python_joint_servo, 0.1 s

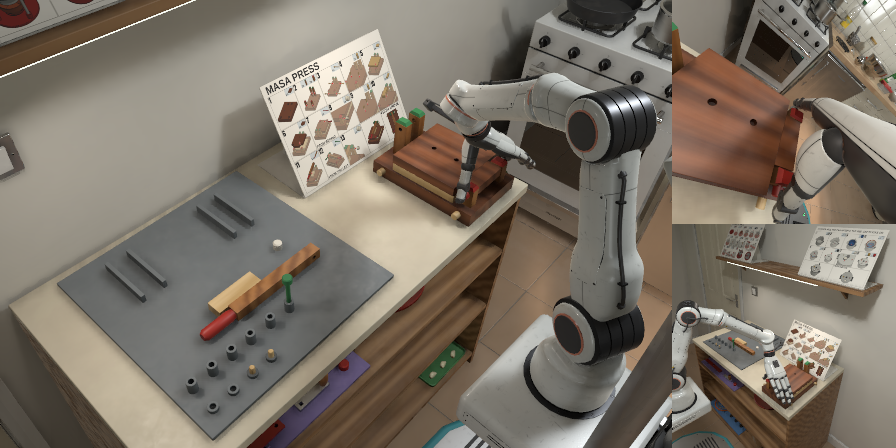R joints 23 15 108 -54 68 75, 504 -290 72, -6 14 -99, -13 -98 -13, 136, tips -4 -16 171, 39 198 145, 6 218 145, -25 206 138, -45 180 115. Torso joints 480. Base. Camera -72 761 1070, 51 -50 -71, -70 -72 1
arm.servo_j([0.397, 0.260, 1.892, -0.949, 1.181, 1.303])
arm.gripper.move(0.136)
arm.move_thumb(-0.004, -0.016, 0.171)
arm.move_index(0.039, 0.198, 0.145)
arm.move_middle(0.006, 0.218, 0.145)
arm.move_ring(-0.025, 0.206, 0.138)
arm.move_little(-0.045, 0.180, 0.115)
torso.move(0.480)
base.move(0.000, 0.000, 0.000)

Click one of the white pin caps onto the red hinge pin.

arm.servo_j([0.400, 0.262, 1.891, -0.937, 1.178, 1.291])
arm.move_thumb(-0.005, -0.031, 0.165)
arm.move_index(0.043, 0.202, 0.141)
arm.move_little(-0.044, 0.180, 0.115)
